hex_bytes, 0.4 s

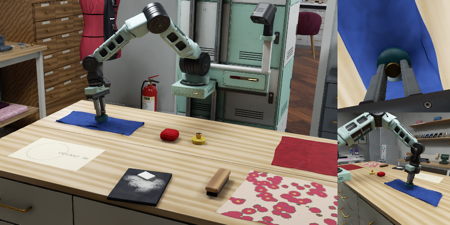R -287 668 1975, 16 98 -9, -53 1 -85, 23. Camera 724, 1 32 95, 100 -3 0

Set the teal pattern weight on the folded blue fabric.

7818218C8800800800E1B
